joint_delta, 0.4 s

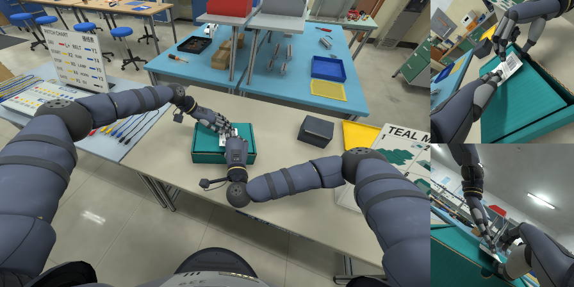R joints 66 24 -114 113 -35 -99 109, 533 -34 107, 83 3 -56, 56 2 83, 26, tips 15 24 124, 24 65 126, 6 65 125, -10 40 64, -22 40 58. L joints 84 24 -102 64 126 -51 -63, 611 56 64, 1 -3 -100, -6 100 -3, 30, tips 55 -104 74, 26 -144 97, 9 -154 101, -18 -145 97, -40 -123 85. Torso joints 678. Base. Head 2 50. Camera 126 3 584, 64 3 -77, 4 -100 0

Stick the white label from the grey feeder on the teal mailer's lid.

R553573550689637461419498t500503501i500500500m500500500r500500502l500500501 L504499487508490503519484t500500500i500500500m495510510r500500500l500500500 B500500500
